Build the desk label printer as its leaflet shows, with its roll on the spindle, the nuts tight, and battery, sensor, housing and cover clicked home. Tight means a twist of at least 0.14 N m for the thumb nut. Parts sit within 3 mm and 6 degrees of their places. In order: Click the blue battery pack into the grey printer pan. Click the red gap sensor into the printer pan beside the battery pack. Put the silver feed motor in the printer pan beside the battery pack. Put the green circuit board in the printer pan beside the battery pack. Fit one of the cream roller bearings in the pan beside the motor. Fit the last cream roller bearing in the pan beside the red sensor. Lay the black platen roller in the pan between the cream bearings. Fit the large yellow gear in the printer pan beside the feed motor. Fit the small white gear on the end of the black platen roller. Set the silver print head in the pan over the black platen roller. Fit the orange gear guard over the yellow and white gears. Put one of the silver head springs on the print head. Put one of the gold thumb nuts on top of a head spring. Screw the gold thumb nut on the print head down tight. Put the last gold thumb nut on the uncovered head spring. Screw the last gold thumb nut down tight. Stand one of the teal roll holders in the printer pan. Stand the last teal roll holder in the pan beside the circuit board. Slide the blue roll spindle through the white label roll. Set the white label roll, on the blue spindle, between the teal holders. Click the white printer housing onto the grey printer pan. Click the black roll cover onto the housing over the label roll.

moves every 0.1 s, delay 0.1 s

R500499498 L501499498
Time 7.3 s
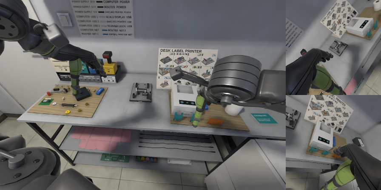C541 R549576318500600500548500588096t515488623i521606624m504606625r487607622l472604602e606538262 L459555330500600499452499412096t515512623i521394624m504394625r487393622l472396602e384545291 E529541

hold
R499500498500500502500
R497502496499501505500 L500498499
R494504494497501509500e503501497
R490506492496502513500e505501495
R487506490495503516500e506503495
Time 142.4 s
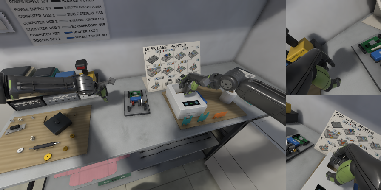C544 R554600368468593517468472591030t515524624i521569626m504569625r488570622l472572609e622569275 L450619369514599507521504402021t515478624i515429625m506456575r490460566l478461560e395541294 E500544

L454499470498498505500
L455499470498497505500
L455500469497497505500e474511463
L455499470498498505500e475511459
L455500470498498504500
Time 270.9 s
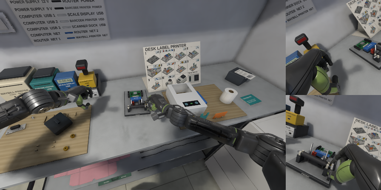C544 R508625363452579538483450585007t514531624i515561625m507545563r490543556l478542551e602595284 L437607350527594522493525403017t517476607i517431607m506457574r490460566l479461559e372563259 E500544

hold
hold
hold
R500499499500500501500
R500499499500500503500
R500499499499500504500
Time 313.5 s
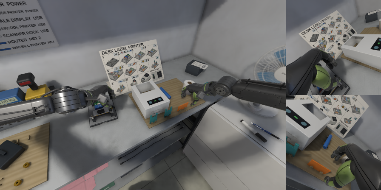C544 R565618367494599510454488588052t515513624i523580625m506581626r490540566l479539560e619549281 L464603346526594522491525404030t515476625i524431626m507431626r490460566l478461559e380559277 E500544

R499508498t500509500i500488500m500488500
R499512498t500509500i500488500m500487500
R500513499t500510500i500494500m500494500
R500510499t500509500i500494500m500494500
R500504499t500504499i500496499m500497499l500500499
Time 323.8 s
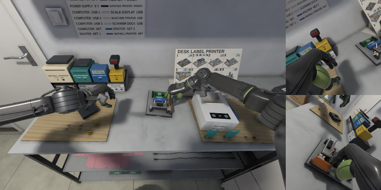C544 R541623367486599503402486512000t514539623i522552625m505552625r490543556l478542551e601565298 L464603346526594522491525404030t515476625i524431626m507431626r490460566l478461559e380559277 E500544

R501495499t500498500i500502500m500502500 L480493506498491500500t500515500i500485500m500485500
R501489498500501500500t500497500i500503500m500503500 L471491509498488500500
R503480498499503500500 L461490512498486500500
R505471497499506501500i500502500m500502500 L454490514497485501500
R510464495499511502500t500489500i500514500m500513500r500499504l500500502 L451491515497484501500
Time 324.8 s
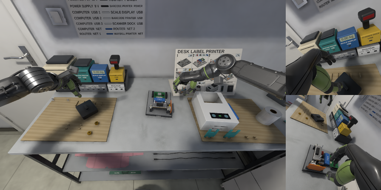C544 R550600363483598503410483540029t515525624i523569625m506569625r490540561l479539556e615553288 L422596360515596523536517408059t515491624i524416626m507416626r490460566l478461559e374554267 E500544

R527487488498519504500l500500502 L449499517498487499500
R528491487498519504500r500500501 L450502516498487500500
R529495486499518504500r500500501 L451505516498487500500
R529498486499518504500 L451508516498487499500
R528500486499518504500 L451512515498487499500e505500512
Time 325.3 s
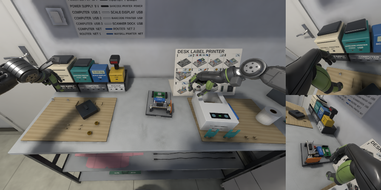C544 R566594356476597507434479572029t515525625i523569625m506569625r490540566l478539559e626550271 L391597371511597522559511420059t515491624i524416626m507416626r490460566l478461559e374554267 E500544

R527502486499518503500 L453516515498487499500
R527505486499518503500 L455521515499486499500
R526506487500518504500 L459528514498486499500
R523507488501518504500 L464533512498487499500
R521508489501518504500 L469536510499488500500
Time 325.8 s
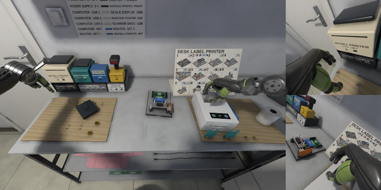C544 R579596351473595514461476589029t515525625i523569625m506569625r490540566l478539559e633552253 L368608379509598520576506436059t515491624i524416626m507416626r490460566l478461559e379557276 E500544

R518508491500517503500 L477536507499490500500
R514507493500514502500 L485532505499492500500
R509505495501510502500 L491523503500495500500
R505503496501506502500 L496513501
R502501497500503501500 L499505499500499500500
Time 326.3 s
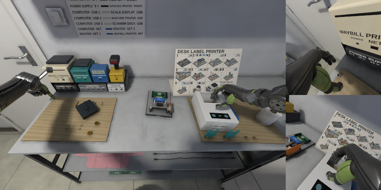C544 R588600347473593523490473596029t515525625i523569625m506569625r490540566l478539559e635554243 L356626383507598519586504449059t515491624i524416626m507416626r490460566l478461559e387565286 E500544

hold
R500499499 L500499499
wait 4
L501498500
hold
hold
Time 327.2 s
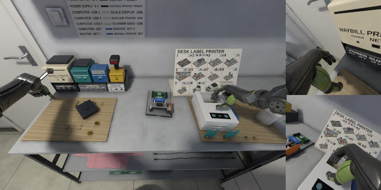C544 R589601346473593524492473596029t515525625i523569625m506569625r490540566l478539559e635554242 L356627383507598519586504450059t515491624i524416626m507416626r490460566l478461559e388566287 E500544

hold
Lt500501500i500498500m500500499
Lt500505501i498493501m499511496
Lt500513500i495486500m498531480
Lt500518499i494482498m499537462
Lt500516498i493486497m501527459
Li496492498
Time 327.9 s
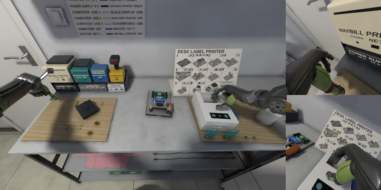C544 R589601346473593524492473596029t515525625i523569625m506569625r490540566l478539559e635554242 L356627383507598519586504450063t515503625i519402626m505446605r490460566l478461559e388566287 E500544

Lm501503489
Lm500501494
Lm500500495
Lt500489501i499512502
hold
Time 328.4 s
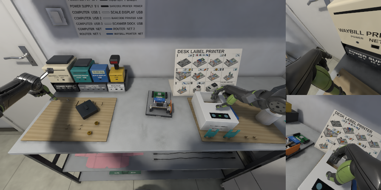C544 R589601346473593524492473596029t515525625i523569625m506569625r490540566l478539559e635554242 L356627383507598519586504450071t515512623i515394624m506457576r490460566l478461559e388566287 E500544

Lt500486501i500513501
Lt500488500i500511500
Lt500488500i500510500
Lt500488500i500511500
Lt500488500i500511500
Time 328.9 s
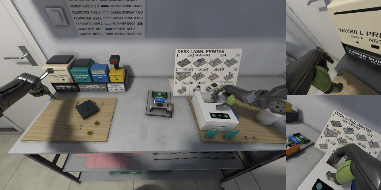C544 R589601346473593524492473596029t515525625i523569625m506569625r490540566l478539559e635554242 L356627383507598519586504450040t515491624i515415626m506457574r490460566l478461559e388566287 E500544

Lt500490500i500511500
Lt500491500i500512500
Lt500491500i500506500
Lt500492500i500507500
Lt500499499i500505499
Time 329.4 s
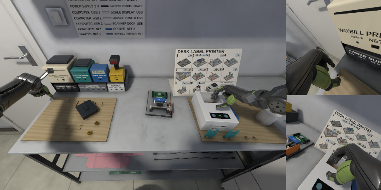C544 R589601346473593524492473596029t515525625i523569625m506569625r490540566l478539559e635554242 L356627383507598519586504450017t515476625i515430626m506457574r490460566l478461559e388566287 E500544

Lt500495499i501511498m500500498r500499498l501500498
Lt500498499i500503499m500499500r500499500l501500500
Lt501494499i501505499m500500499r500500499l500500499
Lt500500501i499496501m500500502r500500501l500500501
L500499498t500499500i500501500m500500501
L500500498t499503501i499497501r500500501
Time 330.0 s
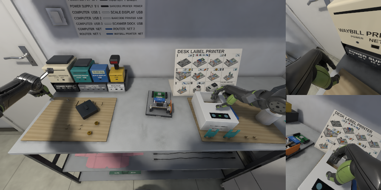C544 R589601346473593524492473596029t515525625i523569625m506569625r490540566l478539559e635554242 L356627383507598519586504450008t515470623i516438625m506457573r490460565l479461559e388566287 E500544

Lt500501500
L500500499501500501500
L500502499i500499500
L500504498
L500508498
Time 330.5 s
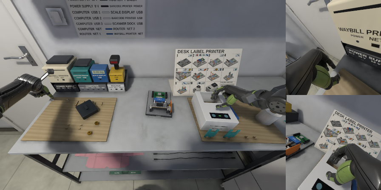C544 R589601346473593524492473596029t515525625i523569625m506569625r490540566l478539559e635554242 L356628383506598520586505450011t515472624i515435626m506457574r490460566l479461559e388566286 E500544

L500513499
L500513499e505503505
L501509499
L500503499
hold
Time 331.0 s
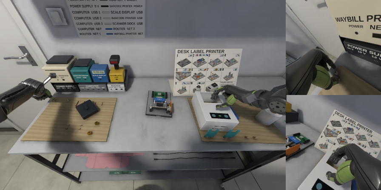C544 R589601346473593524492473596029t515525625i523569625m506569625r490540566l478539559e635554242 L356634383506598520586505450011t515472624i515435625m506457574r490460566l479461559e389568288 E500544

L500499499
Lt500496500i500505500
hold
Lt500496500i500505500
Lt500497500i501505500
